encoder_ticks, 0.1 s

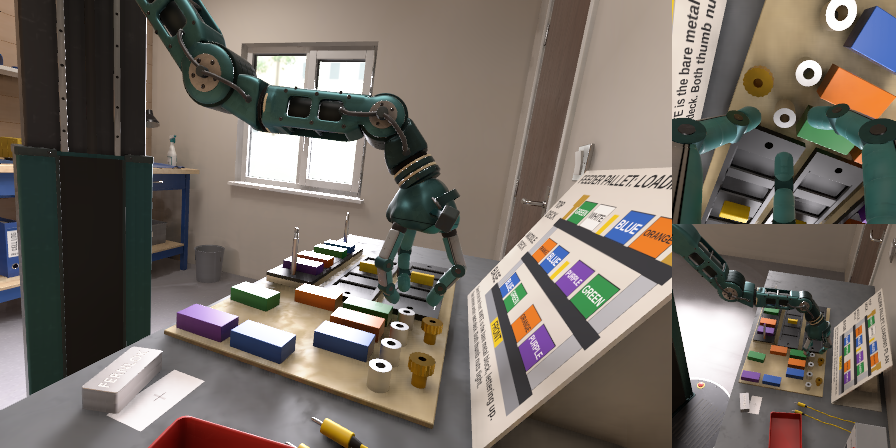R joints -31 32 56 -11 -49 -163, 550 268 66, 0 0 -100, -95 -32 0, 47, tips 0 -32 153, 28 16 152, -28 16 152. Torso joints 827. Base. Camera 799 -158 235, -69 71 -17, 70 71 10
1692,2415,2682,1927,1488,189,47,0,-32,153,28,16,152,-28,16,152,827,0,0,2048

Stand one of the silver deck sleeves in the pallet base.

1692,2413,2674,1925,1497,193,38,0,-27,153,22,12,152,-21,12,152,827,0,0,2048
